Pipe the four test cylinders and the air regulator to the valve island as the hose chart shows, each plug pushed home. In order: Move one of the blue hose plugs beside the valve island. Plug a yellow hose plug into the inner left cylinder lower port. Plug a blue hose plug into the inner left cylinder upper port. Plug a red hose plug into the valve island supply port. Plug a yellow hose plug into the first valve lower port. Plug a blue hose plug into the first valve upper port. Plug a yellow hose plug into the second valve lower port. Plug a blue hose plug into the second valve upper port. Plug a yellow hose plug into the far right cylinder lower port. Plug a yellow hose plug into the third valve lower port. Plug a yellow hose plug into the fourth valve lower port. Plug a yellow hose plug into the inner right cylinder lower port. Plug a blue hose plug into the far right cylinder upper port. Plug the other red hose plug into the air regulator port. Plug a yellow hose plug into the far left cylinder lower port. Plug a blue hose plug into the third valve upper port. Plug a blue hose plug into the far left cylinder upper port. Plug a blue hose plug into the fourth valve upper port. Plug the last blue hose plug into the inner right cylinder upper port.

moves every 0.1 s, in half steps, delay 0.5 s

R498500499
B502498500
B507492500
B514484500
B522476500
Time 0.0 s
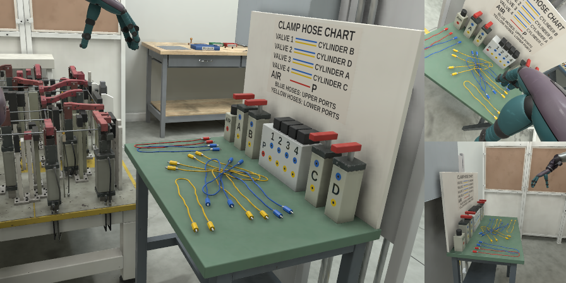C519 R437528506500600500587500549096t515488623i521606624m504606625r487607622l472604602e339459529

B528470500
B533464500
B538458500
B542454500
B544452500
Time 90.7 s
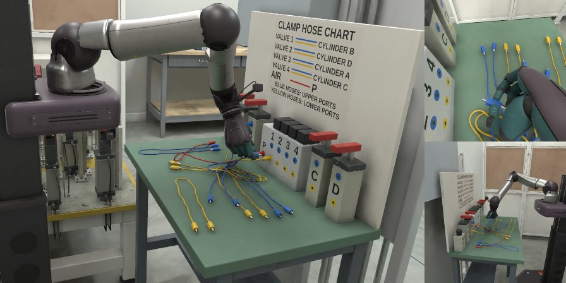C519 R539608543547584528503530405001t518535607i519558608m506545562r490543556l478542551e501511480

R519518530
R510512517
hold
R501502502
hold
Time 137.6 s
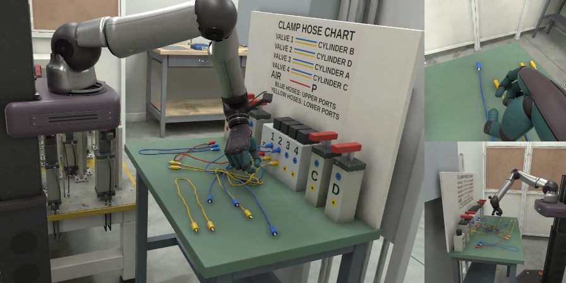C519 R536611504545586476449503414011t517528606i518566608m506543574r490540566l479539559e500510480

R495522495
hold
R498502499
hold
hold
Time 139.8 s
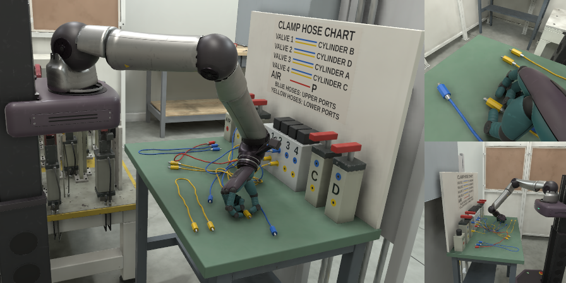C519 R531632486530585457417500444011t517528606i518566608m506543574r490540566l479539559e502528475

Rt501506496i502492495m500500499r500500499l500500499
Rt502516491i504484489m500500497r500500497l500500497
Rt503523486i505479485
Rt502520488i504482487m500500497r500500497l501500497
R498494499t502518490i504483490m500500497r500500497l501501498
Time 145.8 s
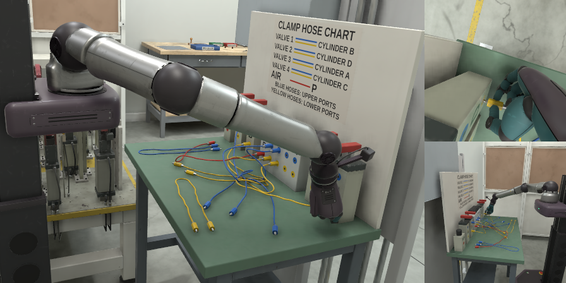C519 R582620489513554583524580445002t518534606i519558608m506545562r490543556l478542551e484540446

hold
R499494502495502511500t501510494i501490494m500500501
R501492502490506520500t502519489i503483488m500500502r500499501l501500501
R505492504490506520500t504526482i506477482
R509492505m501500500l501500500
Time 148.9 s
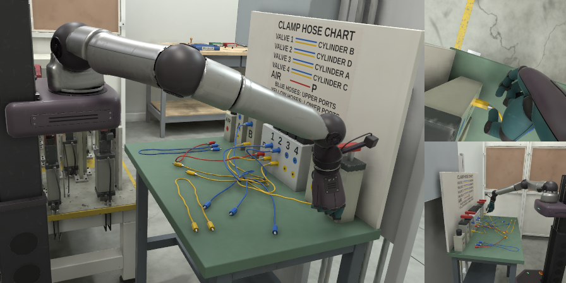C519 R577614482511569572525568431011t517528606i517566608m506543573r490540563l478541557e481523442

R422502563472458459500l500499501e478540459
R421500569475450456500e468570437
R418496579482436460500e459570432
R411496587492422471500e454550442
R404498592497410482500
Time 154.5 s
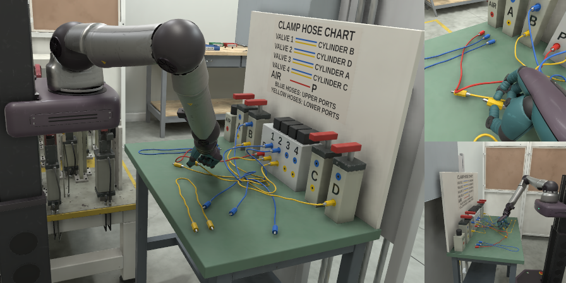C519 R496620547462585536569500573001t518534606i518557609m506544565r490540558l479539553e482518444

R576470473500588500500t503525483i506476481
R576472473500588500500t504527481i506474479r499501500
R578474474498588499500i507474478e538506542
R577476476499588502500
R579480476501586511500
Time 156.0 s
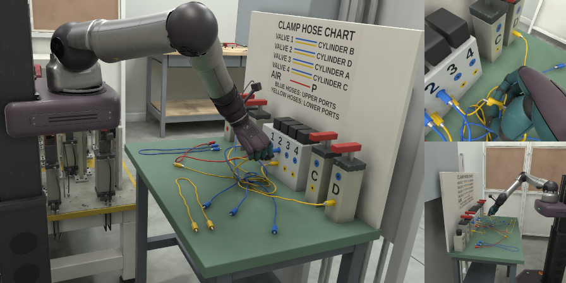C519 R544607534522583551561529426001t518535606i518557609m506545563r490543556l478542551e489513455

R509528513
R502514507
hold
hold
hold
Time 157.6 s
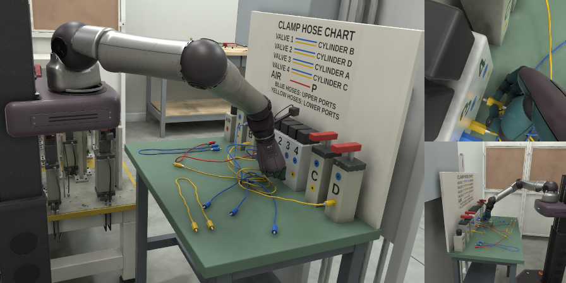C519 R559621542519575564531557424001t518535606i518557609m506545563r490543556l478542551e496530462

hold
hold
R503496503496504505500
R505494505494510513500
R509494507
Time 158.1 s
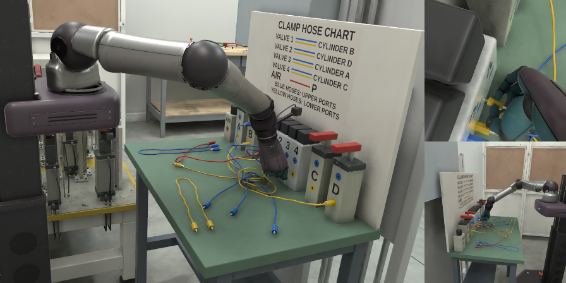C519 R560621542519575564530557424001t517535606i518557609m506545563r490543556l478542551e496531463

R512494508
R516494509499502504500
R520494510
R524494511
R528494512
R522494512
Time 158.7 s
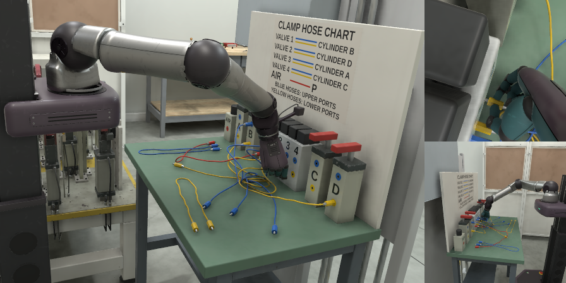C519 R560621543517577561524557421001t517535606i518557609m506545563r490543556l478542551e498530466

hold
hold
hold
R507494504t506520487i505477484
R498494501t502507497i502491496
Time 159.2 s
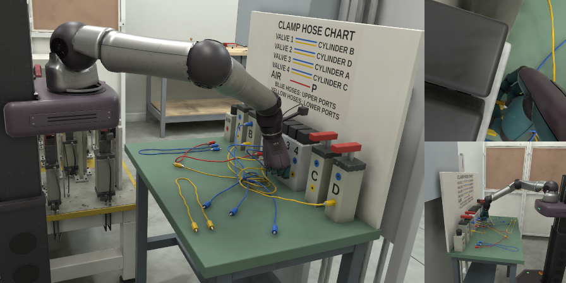C519 R562621543516578561522557421000t515536606i518558609m506545563r490543556l478542551e499531467

Rt500499500i500501500
R498492501t500497500i499503500
R496490499t500494501i499505499
R490484491t502491501i499507499m500499505r500498503l500499504
R484470477497504497500t503495501i500506498m500499506r500498506l500499503
R473452463491508493500i500503499m500500506r500498506l501498506
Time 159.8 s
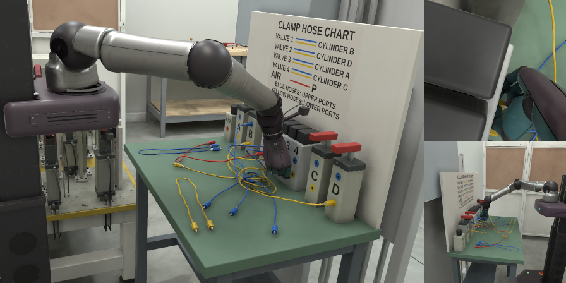C519 R562620543517578561523557421000t513536606i518558609m506545563r490543556l478542551e498530467

R450434455480518488500t502500500i500499499m500500506r500500502l500500503e484436477
R429426449469530485500i500498500m500500505r500500502l500501503e486416492
R411438434457544482500r500500502l500500502e495416519
R403460417446556479500m500500502l501500502e504426538
R401484400441564480500r500500502e514458554
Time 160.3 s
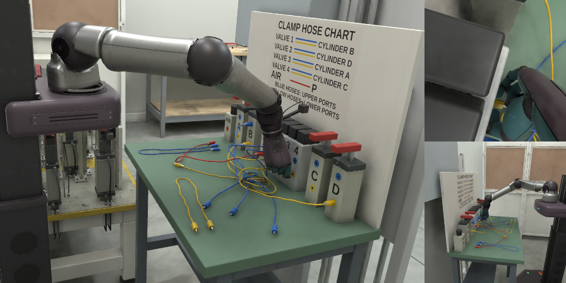C519 R562618542517578561523557421012t515528606i517567608m506544567r490541559l478541553e498528466

R406504389438570483500r500500502l501500501e522488556
R410516384444578491500l500499501e523514546
R412524382453584497500e519534528
R415526381468590502500e506528500
R413528380482594503500e495516480
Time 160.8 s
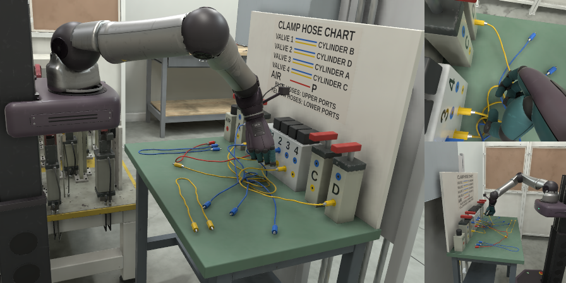C519 R549607530536586537508536407012t517528606i517566608m506544573r490541564l478540558e495513465

R413528380491596502500l501500500
R415528381496596501500
R418534386499594502500
R424538394499588502500
R439548414500572500500
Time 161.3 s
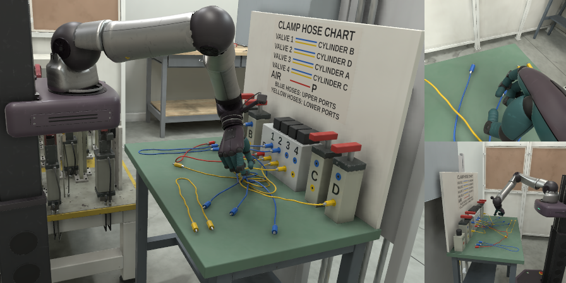C519 R529610502544587479453503412011t517528606i517566608m506544574r490540566l478539559e498515471

R457552438500554500500e475546449
R474546466500534500500
R486534484
R493518494500508500500
hold
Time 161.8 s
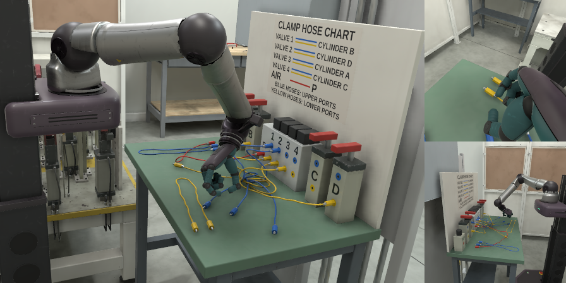C519 R512617478521587455409500458011t517528606i517566608m506544574r490540566l479539559e492519456

hold
R498500501
hold
hold
R499512496498498506500
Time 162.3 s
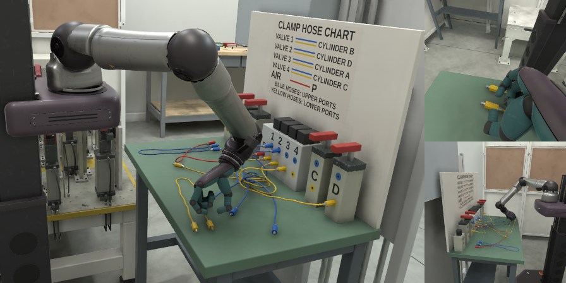C519 R507624472512587451403500477011t517528606i517566608m506544574r490540566l479539559e490525452

R500524492499498510500
R501532490499498510500
R500532494
R504526499501498498500
R508520502503498490500
R510512503503500490500
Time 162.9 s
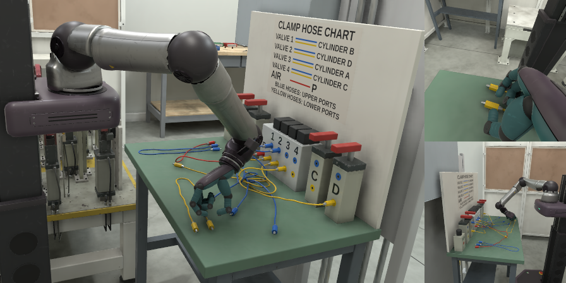C519 R507626472510587451403498477011t517528606i517566608m506544574r490540566l479539559e491526453

hold
hold
R499500502501500498500
hold
hold
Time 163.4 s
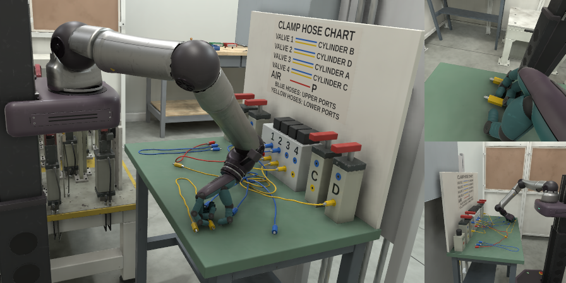C519 R509632471510587452403498476011t517528606i517566608m506544574r490540566l479539559e491530454

R496498499t500501500i500499500
R492498498t501505500i501495500
R490500497
R490500497t500504500i500495500
Ri500495500
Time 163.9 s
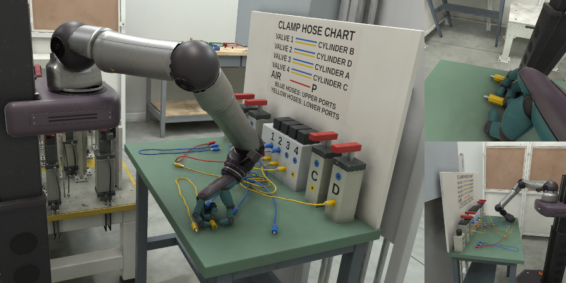C519 R510632471512587452403500476011t517528606i517566608m506544574r490540566l479539559e491530454

Rt500501500i501495500
Rt500497500i500499500
Rt501508495i502491494m500500499r500500499l500500499
Rt503520488i504483487m500500497r500500497l500500497
Rt504526483i505478482
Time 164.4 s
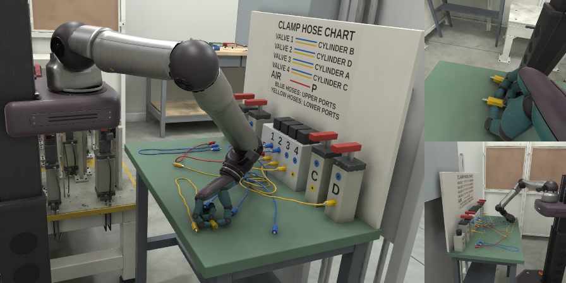C519 R508632471512587452403500476004t517533606i518560608m506544574r490540566l479539559e491530454

R498498501t503521488i504482488m500500497r500500497
R501492502t502518490i504483491m500500497r500500497l501501498
R505484504500498500500t501513493i502487494m500500497l501501498
R505466504500490500500t501511494i502489495m500500497r500500497l501501498
R507452506500478500500m500500497l500500498e499464502
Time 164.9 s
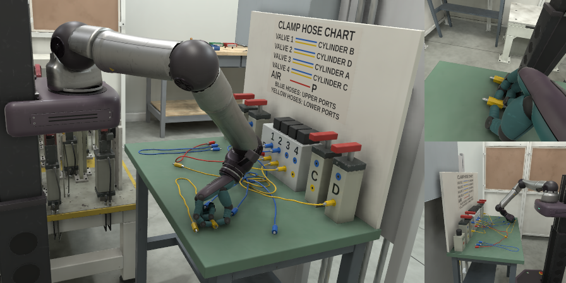C519 R508632471512587452403500476001t518534605i519557606m507544572r490540564l479539557e491530454

R517440521500462500500m500500497r500501497l500500498e504450514
R531438538500446500500e513452528
R547448557498430499500m500500497r500501498l500501498
R558462568498420499500
R564476576500416500500
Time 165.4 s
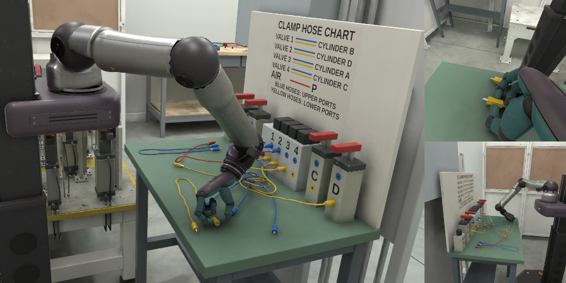C519 R510628472514587453404500471001t518535606i518557607m507544567r490540559l479541554e491526454

R567482579500414500500m500501499r500501499
R567486581501414498500e519474551
R567488579503414497500e512474541
R567490579512416495500t501513493i503487493r499501499e500474515
R569488579524418496500t501515492i503485491e488466492
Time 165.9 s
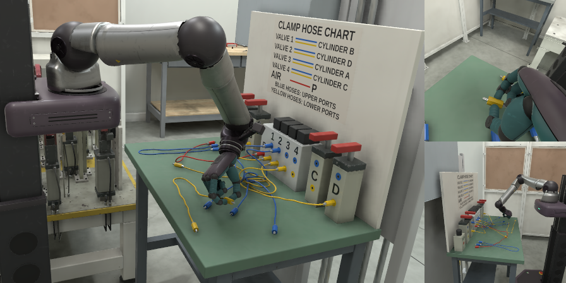C519 R520619482534587464427500431001t518535605i518557607m507544563r490541557l478541551e495517463

R569490579536424498500t502518489i504482488e475466462
R572490578548428501500t502520487i504480486
R572494578557434505500t503523485i505478484
R571496580559438510500t503525483i505477483
R570504578556446514500
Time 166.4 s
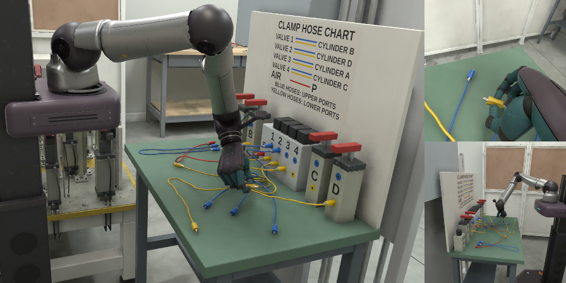C519 R534617498548587490473503404001t518535605i518557607m507545562r490542556l478541551e498513470

R566510575550454514500e488542461
R558518566539466511500
R547524555529478508500
R531522538517488505500
R518518524
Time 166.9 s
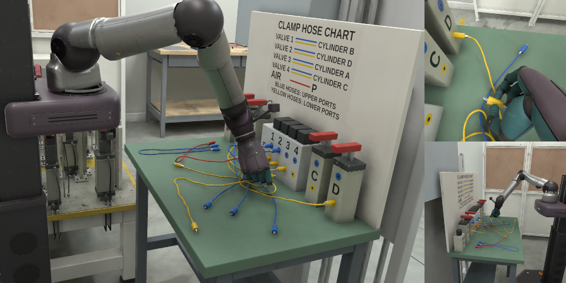C519 R549617518535582545521540411001t518535605i519557607m507545562r489543556l478541551e491510459

R509510513t503523484i505478484
Rt502519488i504481488m500501499r500501499l500501499
Rt502515491i503485491m500501498r500501498l500501498
Rt501511494i502489494
Rm499500500r500501500
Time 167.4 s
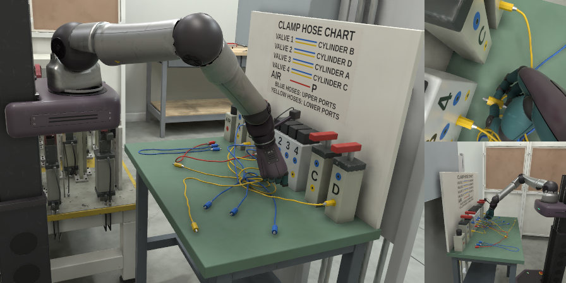C519 R558620529522573564532557424000t518535605i519557607m507545562r489543556l478541551e492518458

Rm500500501r500500501l500500501
R501498502499500504500
R510500507495500511500
R518500511493500517500
R519500514494498515500
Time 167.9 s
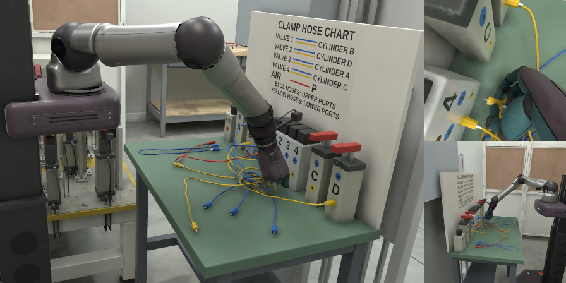C519 R559621530522573565532557425001t518535606i518557608m507546561r490543554l478543549e493519458

R516498511
R512496508
R511496505
R511496505
R509498507
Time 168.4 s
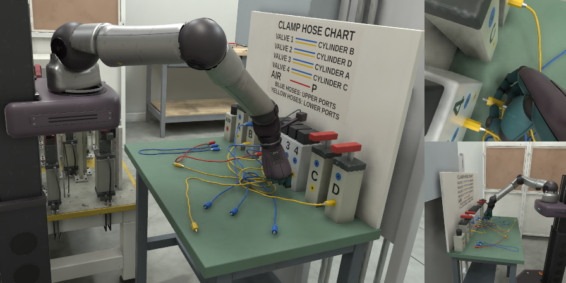C519 R561622531517576563529557423002t518535606i518557608m507546562r490543555l477543550e494520460

hold
Rt502514493i503486492m500499501l501499500
Rt503517490i504483489
Rt503519488i504481487
Rt504522486i505479485
